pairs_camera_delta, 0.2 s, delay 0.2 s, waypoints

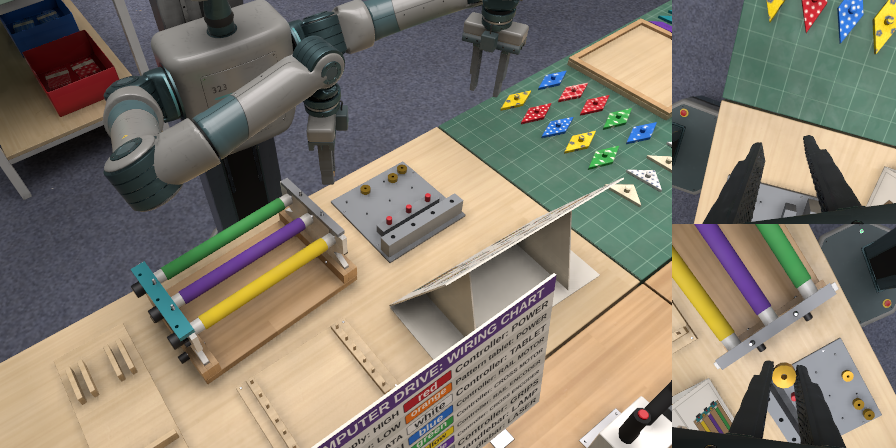R -15 -104 1162, 6 64 76, 6 -77 64, 24. L 351 -322 1354, 5 65 76, 86 36 -37, 45. Base. Camera 1902, -6 -65 -76

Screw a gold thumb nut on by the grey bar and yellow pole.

R: position x=-14 y=+27 z=-24 rotation rx=-0.9 ry=-5.3 rz=-5.9 grip=-6 | L: position x=+0 y=+0 z=+0 rotation rx=-0.5 ry=+0.0 rz=+0.5 | base forward=+0 left=+0 turn_left=+0.0
